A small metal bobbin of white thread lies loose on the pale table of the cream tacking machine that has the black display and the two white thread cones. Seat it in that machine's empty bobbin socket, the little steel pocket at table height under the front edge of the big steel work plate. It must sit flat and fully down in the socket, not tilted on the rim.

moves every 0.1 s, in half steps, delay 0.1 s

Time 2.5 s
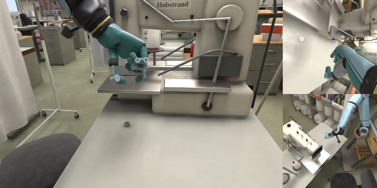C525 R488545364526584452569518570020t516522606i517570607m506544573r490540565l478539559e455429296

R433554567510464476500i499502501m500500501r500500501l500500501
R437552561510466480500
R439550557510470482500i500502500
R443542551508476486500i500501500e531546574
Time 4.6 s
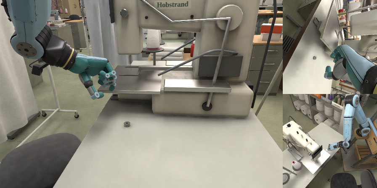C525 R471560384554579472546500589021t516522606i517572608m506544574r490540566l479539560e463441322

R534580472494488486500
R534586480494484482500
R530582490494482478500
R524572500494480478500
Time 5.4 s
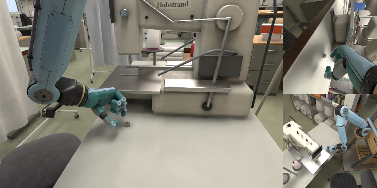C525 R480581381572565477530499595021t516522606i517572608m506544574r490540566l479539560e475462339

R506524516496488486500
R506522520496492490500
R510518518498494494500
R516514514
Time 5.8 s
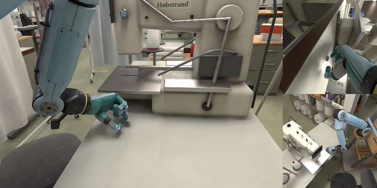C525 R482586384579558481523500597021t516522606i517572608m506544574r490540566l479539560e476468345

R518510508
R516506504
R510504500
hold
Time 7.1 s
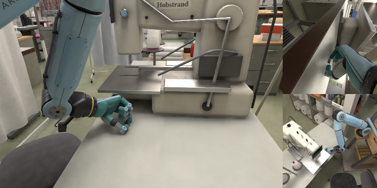C525 R486588386580557482522500598012t517527606i518565608m506544574r490540566l479539560e477471345

Rt500503500i500495500
Rt501504500i501495500
Rt501500500i500499499
Rt501502499i501497498m500500499r500500498l500500498
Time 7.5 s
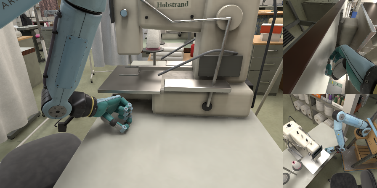C525 R486588386580557482522500598008t517529607i518561609m506544574r490540566l479539560e477471345

Ri501496497m500500497r500500497l501500497
Ri500497499
Rt500502499i500496499m500500497r500500497l501501497
Rm500500497r500500497
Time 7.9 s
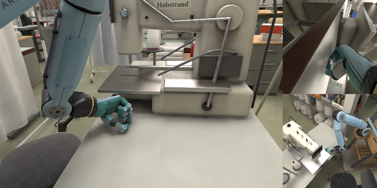C525 R486588386580558482522500598007t517530606i518561608m506544571r490540563l479539557e477471345

R496496500t501502499i501495498m500500497r500500497l500500498e504504500
R488494500m500500497r500500497l500500498e500502502
R478490500t500501499i501496498m500500497
R468486500t499500499i500497499r499501499l500501499
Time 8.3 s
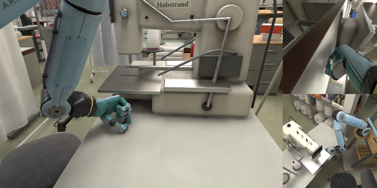C525 R485588386580557482522500598007t518531606i518561608m506544567r491540560l479540554e478471345

R462480498m500501500l500501500
R456476496m500500501r500501501
R446472495t500501500l500500501
R436468493
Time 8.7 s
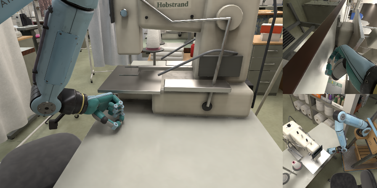C525 R478585386580558482522500598007t517530606i518561608m506544567r490541560l478541554e475469347

R426466497
R416468503
R412470515500498498500
R410468531500492500500e450490531
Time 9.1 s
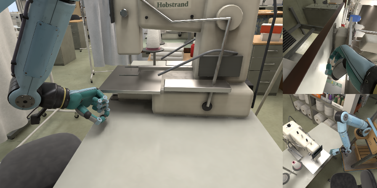C525 R466580386580558482522500598007t517530607i518561608m506544567r490541560l478540554e468466350

R417468555500486500500e454490524
R427470579500482500500e460490518
R445474601500480502500e470492514
R467476614500478502500e482494508
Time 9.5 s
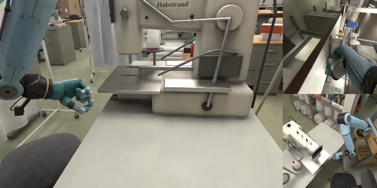C525 R453575395581557488514500599007t517530607i518561608m506544567r490541560l478540554e460465355

R489478620500480502500e494498502
R509478620500480502500e504502498
R521480616500484502500i501496498m500500501e510506496
R529482606502486500500t500502499
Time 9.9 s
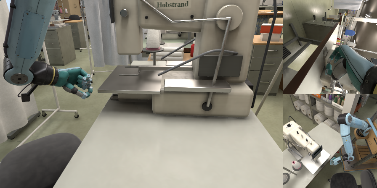C525 R450572416581558497503501600007t517530607i518561608m506544567r490541560l478540554e458464356

R531488594502490500500m500500499r500500499l501500499
R533490580502492500500i501495498
R527492558m500501498r499501498
R516494532t500502498m500501498l500501499
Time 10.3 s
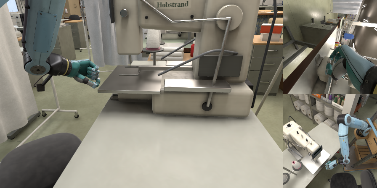C525 R455570432581558502498500600007t517531607i518561608m506544566r490541559l479540554e459466356

R506496512i501496499
Rt500500499i500497499m500499500
R500498498500498500500m500499502r500500501l500499501
Rr500499502
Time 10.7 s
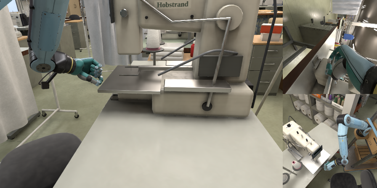C525 R457570435581558502497500600007t518531606i518561608m506544565r490542558l478541553e460467356

Rm500500502
R500500500
R502520506502500490500
R504540512502500478500
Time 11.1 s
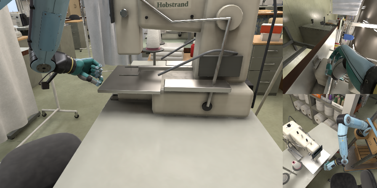C525 R457570435581558503496500600007t518530606i518561608m506544567r490541560l478540554e460466356

R506554514502500466500
R508550514502500460500
R510540510502498460500
R512532508502498462500
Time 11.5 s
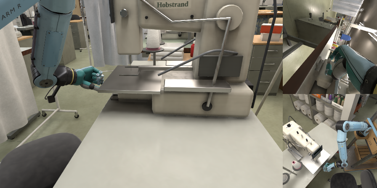C525 R459578437590542503496500600007t518530606i518561608m506544568r490541560l478540554e456475365

R514524504502498464500
R516520502502500468500
R522514498502500474500
R528512496502500482500e502528512
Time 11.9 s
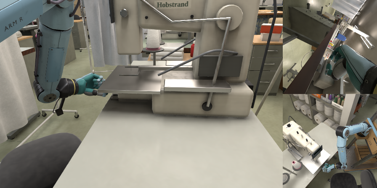C525 R462581439597524504496500600007t518530606i518561608m506544568r490541560l478540554e450484372

R532508494e512518502
R532504494500500494500e518510496
R528502496e516504494
R522502496e512502496
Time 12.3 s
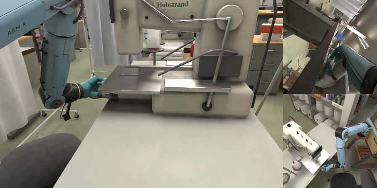C525 R467583438598517504495500600007t518530606i518561608m506544568r490541560l478540554e451488373

R516504496
R512506498
R506506498
R504506498
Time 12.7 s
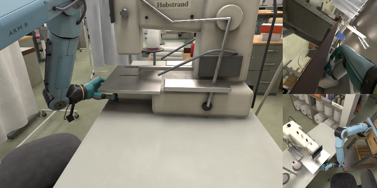C525 R470584438598517504496500600007t518530606i518561608m506544568r490541560l478540554e453489373

R500504498
R500502498
hold
hold
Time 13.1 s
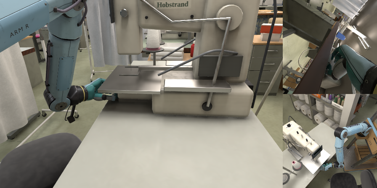C525 R470585438598517504496500600007t517530606i518561608m506544568r490541560l478540554e453490373

Ri501498499
Ri500499500
Rt500499500i500501500
hold
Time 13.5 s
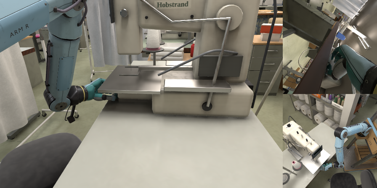C525 R470585438598517504496500600007t517530606i518561609m506544568r490541560l478540554e453490373

Rt500498500i500501500
Rt500498500i500501500
Rt500494501i499506499
Rt499491501i498510499m500500503r500500502l501499502
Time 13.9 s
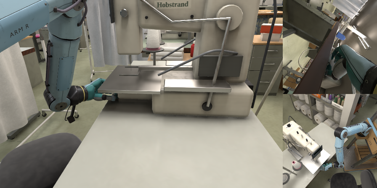C525 R470585438598517504496500600011t517528606i518563608m506544568r490541560l478540554e453490373

Rt499491501i498510499m500500505r500500503l501498503
Rt500496500i500504500m500500505r500501503
R494494498t500502500i500499500r500500502l500500502
R486492500t500504499m500500502r500500502l500500502
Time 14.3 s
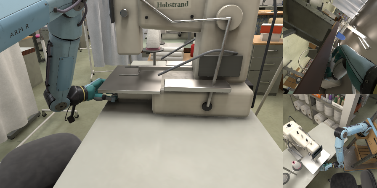C525 R470585438598517504496500600024t516519607i517573608m506544573r490541563l479538557e453490373

R476488502
R466486502500500502500r500500502l500500502
R454484502500500506500r500499501
R444480503500500512500r500499501
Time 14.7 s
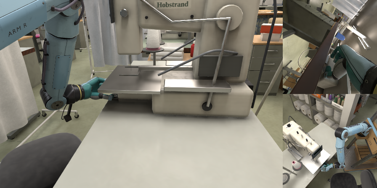C525 R466583438598517504495500600020t516523606i517571608m506544574r490541565l478539559e451489374

R438476503500500520500
R436468501500500526500
R434460499498500530500
R434448495498500534500e508444468
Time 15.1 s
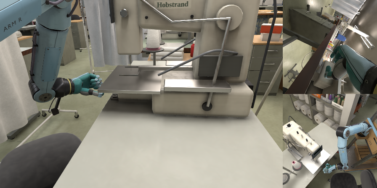C525 R456580438596529505495500600019t516523606i517571608m506544574r490540566l478539560e449484373

R438436491498500534500
R446426489498500532500
R456424488500500526500
R468428488500500520500
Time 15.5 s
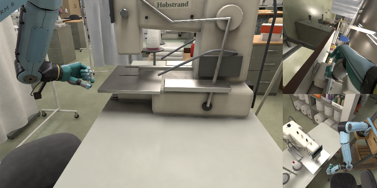C525 R446571437589546504495500600019t516523606i517571608m506544574r490540566l478539560e450474367

R480444490500500514500
R490466492
hold
hold
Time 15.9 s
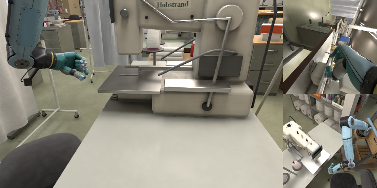C525 R442563436585553504495500600019t516523606i517571608m506544574r490540566l478539560e451465360

hold
hold
hold
hold
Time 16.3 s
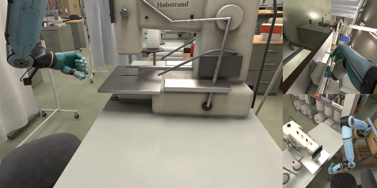C525 R442563436585553504495500600019t516523606i517571608m506544574r490540566l478539560e451464360

hold
hold
hold
hold
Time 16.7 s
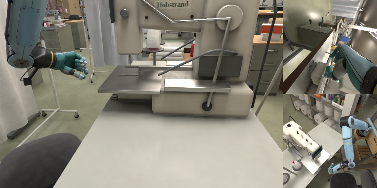C525 R442563436585553504495500600019t516523606i517571608m506544574r490540566l478539560e451464360

done
